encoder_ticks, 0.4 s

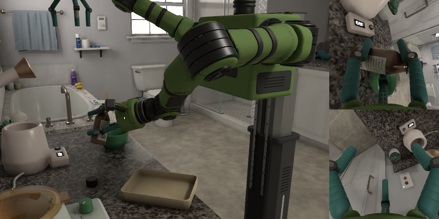R joints 125 36 -94 68 -69 115 -144, 503 -241 384, 0 0 -100, 0 100 0, 102. L joints 92 18 -126 119 -14 -58 20, 490 -94 109, 70 -64 -31, 15 -29 94, 55. Torso joints 733. Camera 671 736 377, -42 -87 -26, -90 44 -1
3465,2455,974,2827,1266,3353,413,102,3098,2248,611,3401,1887,1385,2277,55,733

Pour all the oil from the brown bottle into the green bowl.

3466,2455,974,2827,1266,3354,413,102,3107,2159,588,3354,1899,1338,2189,50,733
